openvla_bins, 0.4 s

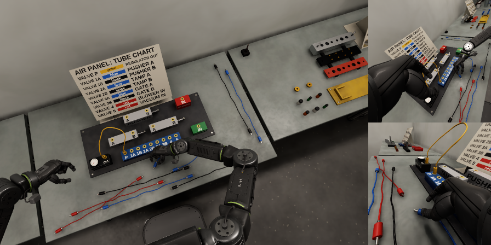R -145 197 1183, -33 73 59, -89 -44 5, 9, tips 13 24 104, 13 55 105, 5 37 62, -8 34 55, -18 33 50. L -399 183 832, 41 41 81, -26 91 -33, 14, tips 12 -21 105, 13 -58 105, 5 -37 62, -8 -34 55, -18 -33 50. Base. Camera 1220, -1 -35 -94

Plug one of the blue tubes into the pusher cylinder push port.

128 136 147 122 122 138 28 128 127 129 128 129 129 128 128 129 128 128 128 128 128 128 128 128 128 128 128 128 44 128 128 128 128 128 128 128 128 128 128 128 128 128 128 128 128 128 128
